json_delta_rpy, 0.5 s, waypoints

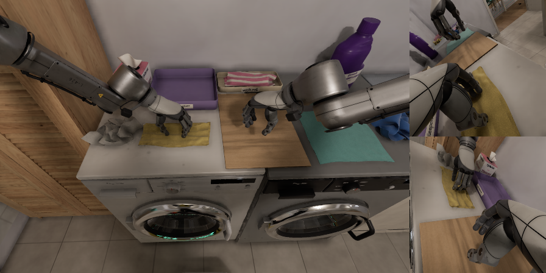R 560 -162 102, 0 -1 -100, 70 71 0, 39, tips 14 23 134, 25 79 135, 6 78 136, -11 79 131. L 606 106 24, 0 -3 -100, 0 100 -3, 43, tips 14 -21 134, 25 -81 135, 7 -81 135, -11 -81 131. Base. Head 0 49. Camera 134 0 548, 66 0 -76, 0 -100 0

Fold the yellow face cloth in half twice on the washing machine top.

{"right": {"position": {"x": 0.1, "y": 0.0, "z": 0.0}, "thumb": {"thumb_x": 0.3, "thumb_y": 0.1, "thumb_z": 0.1}, "index": {"index_x": 0.0, "index_y": 0.2, "index_z": 0.0}, "middle": {"middle_x": 0.0, "middle_y": -0.1, "middle_z": 0.0}, "ring": {"ring_x": 0.0, "ring_y": -0.1, "ring_z": 0.0}}, "left": {"position": {"x": 0.3, "y": -0.1, "z": -6.1}, "grip": 0.42, "thumb": {"thumb_x": 0.2, "thumb_y": -0.5, "thumb_z": 0.0}, "index": {"index_x": 0.0, "index_y": 0.4, "index_z": 0.0}, "middle": {"middle_x": 0.0, "middle_y": -0.1, "middle_z": 0.0}, "ring": {"ring_x": 0.0, "ring_y": 0.4, "ring_z": 0.0}}, "base": {"forward": 0.1, "left": -0.1, "turn_left": 0.0}}
